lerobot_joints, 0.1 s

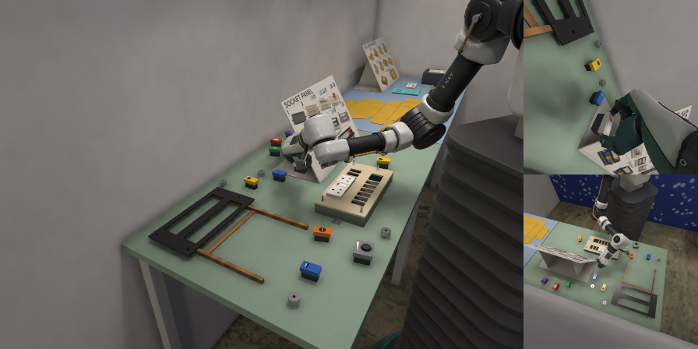R joints -5 26 99 -24 -94 41, 304 -507 97, -45 -36 -82, 62 -79 1, 24, tips 14 19 124, 14 73 125, 6 45 63, -10 43 56, -22 42 51. Torso joints 418. Base. Camera 717 384 599, -26 -83 -48, -95 32 -4
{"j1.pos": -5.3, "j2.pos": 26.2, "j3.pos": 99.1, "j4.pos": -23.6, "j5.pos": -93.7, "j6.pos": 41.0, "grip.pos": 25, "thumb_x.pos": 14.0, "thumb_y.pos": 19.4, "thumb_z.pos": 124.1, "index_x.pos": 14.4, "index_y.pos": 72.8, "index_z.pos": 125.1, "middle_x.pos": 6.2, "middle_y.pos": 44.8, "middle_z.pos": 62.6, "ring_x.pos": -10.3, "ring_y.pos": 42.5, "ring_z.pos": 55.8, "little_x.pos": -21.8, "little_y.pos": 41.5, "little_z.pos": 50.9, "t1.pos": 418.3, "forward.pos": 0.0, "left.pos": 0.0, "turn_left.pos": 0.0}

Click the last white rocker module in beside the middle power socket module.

{"j1.pos": -10.2, "j2.pos": 22.5, "j3.pos": 105.9, "j4.pos": -27.4, "j5.pos": -96.6, "j6.pos": 41.0, "grip.pos": 9, "thumb_x.pos": 16.3, "thumb_y.pos": 49.2, "thumb_z.pos": 115.2, "index_x.pos": 18.5, "index_y.pos": 42.9, "index_z.pos": 115.2, "middle_x.pos": 6.2, "middle_y.pos": 44.6, "middle_z.pos": 62.8, "ring_x.pos": -10.4, "ring_y.pos": 42.8, "ring_z.pos": 55.5, "little_x.pos": -21.3, "little_y.pos": 41.5, "little_z.pos": 50.9, "t1.pos": 418.3, "forward.pos": 0.1, "left.pos": 0.0, "turn_left.pos": 0.0}
